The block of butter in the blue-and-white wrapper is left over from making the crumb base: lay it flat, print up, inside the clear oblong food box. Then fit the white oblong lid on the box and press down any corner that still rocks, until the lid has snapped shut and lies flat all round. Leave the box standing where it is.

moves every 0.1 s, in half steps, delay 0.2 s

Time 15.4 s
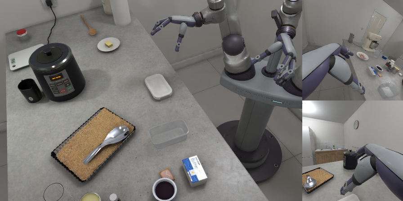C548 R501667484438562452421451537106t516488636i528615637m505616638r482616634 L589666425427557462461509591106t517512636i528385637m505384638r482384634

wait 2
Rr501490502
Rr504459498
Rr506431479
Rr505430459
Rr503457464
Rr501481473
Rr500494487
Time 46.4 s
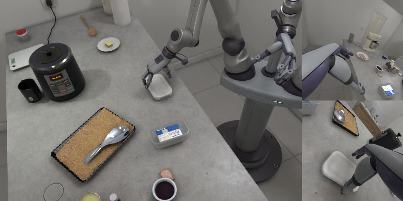C548 R488718476495599514407500464106t516488636i528615637m505615638r489531588 L589666425427557463461509591106t517512636i528385637m506384638r482384634

R499532502
R499532502
R499528502
R499520502
R501512503
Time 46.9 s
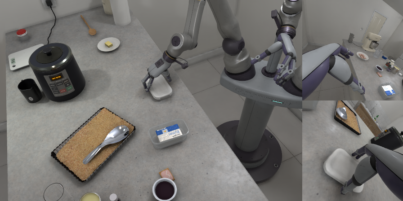C548 R488726476494599514407500463106t516488636i528615637m505615638r489531588 L589666425427557463461509591106t517512636i528385637m505384638r482384634

hold
R500500500
hold
Rt500508501i500495501m500495500
hold
Rt500507500i499494500m500495500
Rt500505500i500495500m500495500
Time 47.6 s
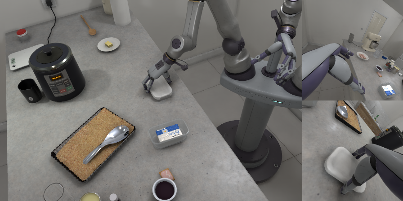C548 R488727476494599514407500463104t516492637i528613638m505613638r489531588 L589666425427557463461509591106t517512636i528385637m506384638r482384634

Rt500499500i500501500m500495500
Rm500495500
Rt500504500i500498500m500499500
Rt500517501i499491501m500496500r500499498
Rt501529501i499485502m500490500r500498495
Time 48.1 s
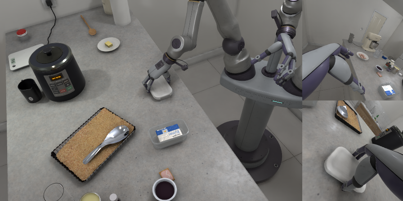C548 R488727476494599514407500463099t516494636i528611638m505607638r489531588 L589666425427557463461509591106t517512636i528385637m505384638r482384634

Rt501534500i499483502m500484500
Rt501532500i499483502m500483500r500499495
R500488500t501532499i499482501m500483499r500499495
R498468499r500499495
R498442499t502533499i499484502r500499495
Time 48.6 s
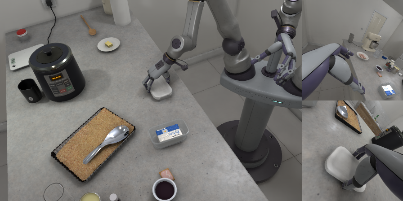C548 R488727476494599514407500463092t516499637i528607638m506607638r489529582 L589666425427557463461509591106t517512636i528385637m505384638r482384634

R499420497500498500500r500499495
R504418482498490499500i499484502r500499495
R507432462496478502500r500500495
R509448447494470506500
R510464443492466505500
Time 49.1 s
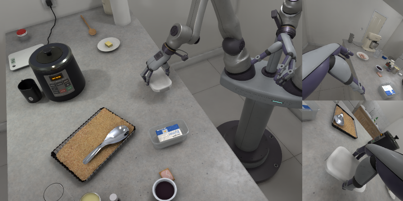C548 R489708472492599511411498455092t516499637i528607638m506607638r489527574 L589666425427557462461509591106t517512636i528385637m505384638r482384634

R508474441492466505500r500500498
R507476443492466505500
R508476441492466505500
R508476441491464506500
R508480441492466505500
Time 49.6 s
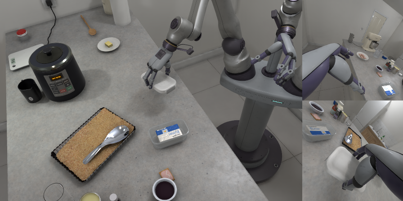C548 R490700457486599502427491432092t516499637i528607638m505607638r489527571 L589666425427557462461509591106t517512636i528385637m505384638r482384634

R507482443491466504500
R508484441491464504500
R507486443491466506500
R508490441491466506500
R506492445492466505500
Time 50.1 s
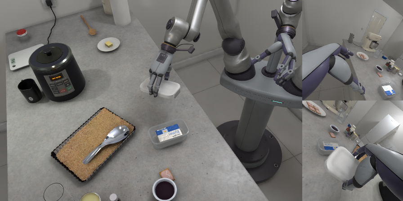C548 R492695441483598489454482413092t516499637i528607638m505607638r489527571 L589666425427557462461509591106t517512636i528385637m505384638r482384634

R508496441492464505500
R508500441492464505500
R509502440492464505500
R509504440492464505500
R508504441492464505500
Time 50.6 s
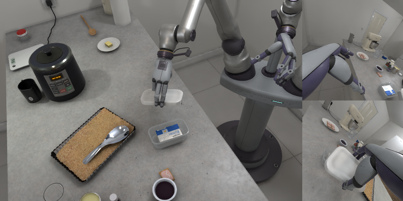C548 R494694425483596477485474405092t516499637i528607638m505607638r489527571 L589666425427557462461510591106t517512636i528385637m506384638r482384634

R507502443492464505500
R508504446492466505500
R507504450492470505500
R504504460493476503500
R501504472494482501500
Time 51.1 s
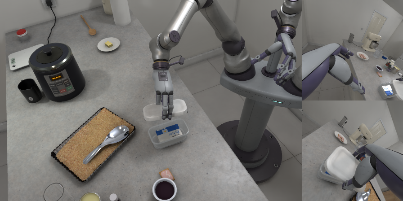C548 R496694408487593465517468407092t516499637i528607638m506607638r489527571 L589666425427557462461510591106t517512636i528385637m505384638r482384634

R501502484497490501500
R501500494
hold
hold
R499518502
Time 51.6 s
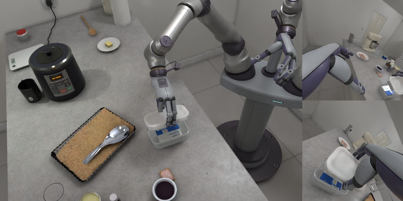C548 R497695403490592461528465410092t516499637i528607638m506607638r489527571 L589666425427557463461509591106t517512636i528385637m506384638r482384634

R500536504
R500546504
R499546506
R499542506
R500530504
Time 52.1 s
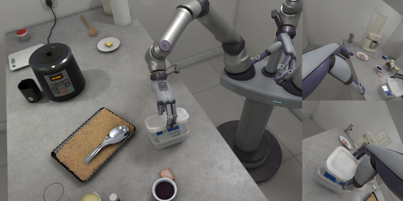C548 R496702403490592461528465410092t516499637i528607638m506607638r489527571 L589666425427557463461509591106t517512636i528385637m506384638r482384634

R501516503
hold
hold
hold
R501502498
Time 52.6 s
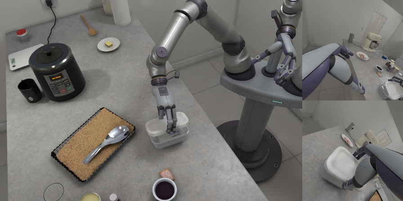C548 R496708404490592462528465410092t516499637i528607638m505607638r489527571 L589666425427557463461509591106t517512636i528385637m506384638r482384634

R501506498
R501510498500498500500
R499510497
R499510497
R502510497
R503508495
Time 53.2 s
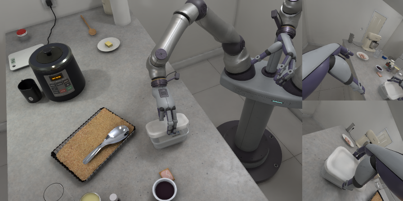C548 R497710404490592461529465411092t516499637i528607638m505607638r489527571 L589666425427557463461509591106t517512636i528385637m505384638r482384634

R503504492
R502502489504500500500
R504502490508500503500
R504504490513500506500
R504506490517500506500
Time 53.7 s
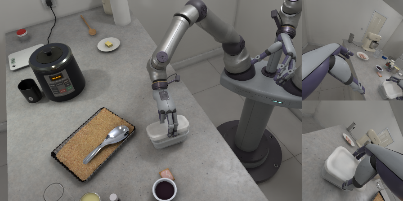C548 R497711402490593464529468410092t516499637i528607638m506607638r489527571 L589666425427557462461509591106t517512636i528385637m505384638r482384634

R504506490519500507500
R503506492519500507500
R503506492517500506500
R501506494517502506500
R503506495516500505500
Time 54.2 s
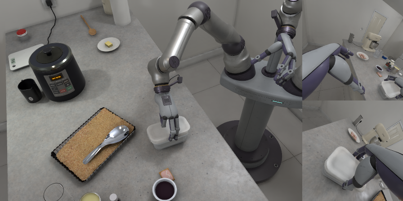C548 R498713400485597480530486406092t516499637i528607638m506607638r489527571 L589666425427557462461509591106t517512636i528385637m505384638r482384634

R503506495514500504500
R500506496513500506500
R499506497510500504500t501532499i499483501
R500508500i500483501
R500508500502500501500i500484501
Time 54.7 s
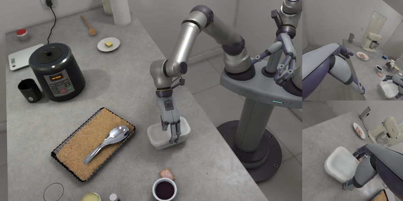C548 R498715400481598493530499405092t516498637i528607638m505607638r489527571 L589666425427557462461509591106t517512636i528385637m505384638r482384634

R500506500i500484502
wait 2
R500506500
R500512500
R500516500
R500516500
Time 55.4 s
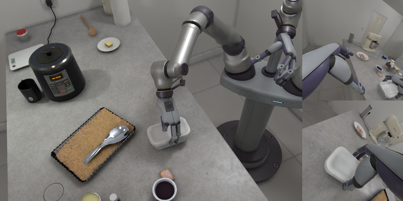C548 R498716400480598493530499405092t516498637i528607638m505606638r489527571 L589666425427557463461509591106t517512636i528385637m505384638r482384634

R500518500
R500518500
hold
R499520502
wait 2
R500500500
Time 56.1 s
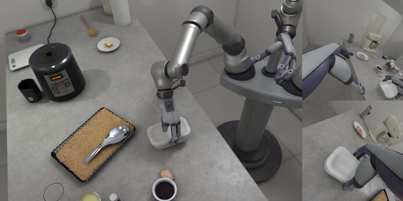C548 R498716399480598492530499405092t516498636i528606638m506606637r489527571 L589666425427557462461509591106t517512636i528385637m505384638r482384634

hold
R500496500
R500490500
hold
hold
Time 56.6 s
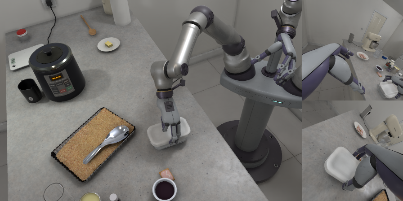C548 R498715400481598493530500405092t516498636i528606638m506606638r489527571 L589666425427557463461509591106t517512636i528385637m506384638r482384634

hold
hold
R500500500
R500502500t502525501i500488502m499488500
R500502500t500508501i500496501m500496500
Rt500499500i500501500m500501500
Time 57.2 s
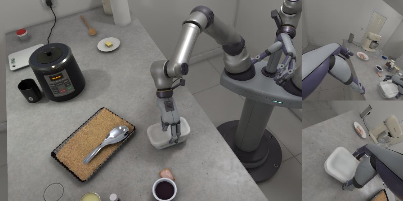C548 R498715399480598493530500405092t516498637i528607638m505606638r489527571 L589666425427557463461509591106t517512636i528385637m506384638r482384634

Rt499499500i500501500m500501500
Rt500499500i500502500m500502500
Rt500499500i500502500m500503500
Rt500494500i500502501m500506500r500500503
Rt500491499i500504500m500507500r500501510
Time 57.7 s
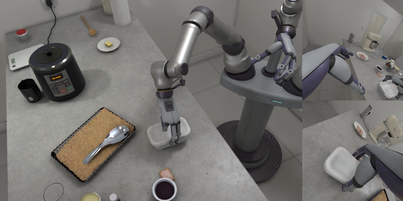C548 R498715399480598493530500405098t516495636i528609638m506609638r489527571 L589666425427557463461509591106t517512636i528385637m506384638r482384634

Rt501494499i500505499r500501510
Rr500502510
Rr500502509
Rr500502507
hold
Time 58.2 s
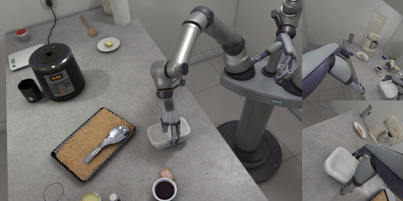C548 R498715399480598493530500405106t517487635i528615637m505615638r489529585 L589666425427557463461509591106t517512636i528385637m506384638r482384634

Rr500501502
hold
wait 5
R500480500
R499458502
R501438506501496506500
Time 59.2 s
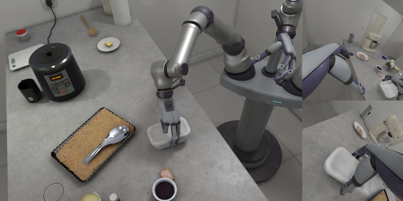C548 R498714399480598493530500405106t517487635i528615637m505615638r489531588 L589666425427557463461509591106t517512636i528385637m505384638r482384634

R505432510501492510500
R508444517502486515500
R510462525505478522500
R513474529506476525500
R513478529506476525500
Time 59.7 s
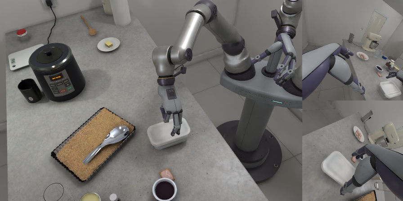C548 R499698404467594492542507410106t517487635i528615637m506615638r489531588 L589666425427557463461509591106t517512636i528385637m505384638r482384634

R511478528506476525500
R511478528506476525500
R512478526507476523500
R511478528507474523500
R511478528505476522500
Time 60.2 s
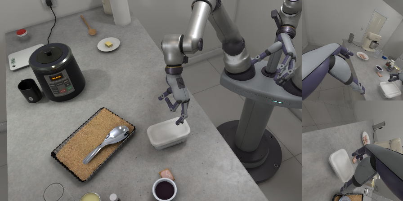C548 R502692412449585488558524422106t517487635i528615637m506615638r489531588 L589666425427557463461509591106t517512636i528385637m506384638r482384634

R511476528504476524500
R511478528506476525500
R512480526506476525500
R511480524505478522500
R509482520506480518500
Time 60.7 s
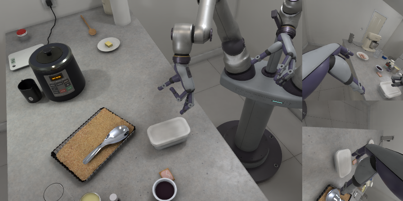C548 R504686418436574479566540437106t517487635i528615637m506615638r489531588 L589666425427557463461509591106t517512636i528385637m505384638r482384634

R505488515504486512500
R504494509502492508500
R501496506500496504500
hold
R500500500
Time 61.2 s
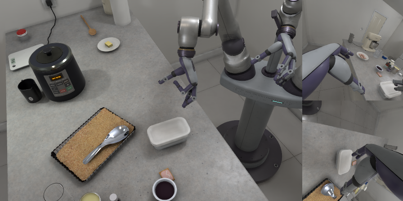C548 R505683421431567473568549446106t517487635i528615637m505615638r489531588 L589666425427557463461509591106t517512636i528385637m506384638r482384634

hold
hold
hold
hold
hold
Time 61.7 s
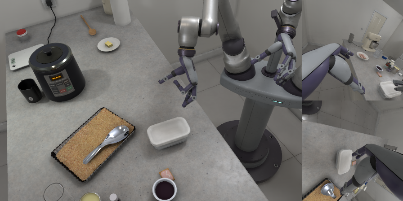C548 R505683421431567473568549446106t517487635i528615637m506615638r489531588 L589666425427557463461509591106t517512636i528385637m506384638r482384634

hold
hold
hold
hold
hold
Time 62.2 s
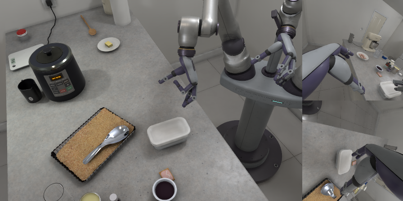C548 R505683421431567473568549446106t517487635i528615637m505615638r489531588 L589666425427557463461509591106t517512636i528385637m506384638r482384634

done
